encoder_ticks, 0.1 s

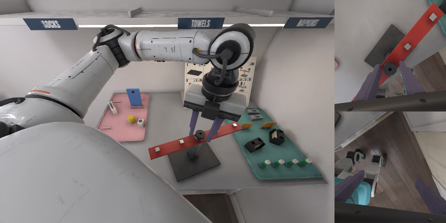R joints 119 65 -90 126 -55 108 65, 280 -264 1108, -17 0 -99, 2 -100 0, 128. L joints 99 32 -83 115 -77 97 -81, 366 92 1044, 0 -1 -100, 25 -97 1, 46. Torso joints 388. Base. Head 38 45. Camera 134 50 1360, 56 44 -71, 62 -79 0
3397,2792,1026,3478,1419,3277,2788,128,3176,2409,1107,3359,1166,3154,1127,46,388,0,0,2048,2481,2561

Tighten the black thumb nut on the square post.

3397,2792,1026,3478,1419,3277,2788,128,3182,2414,1101,3359,1172,3145,1293,46,388,0,0,2048,2481,2560
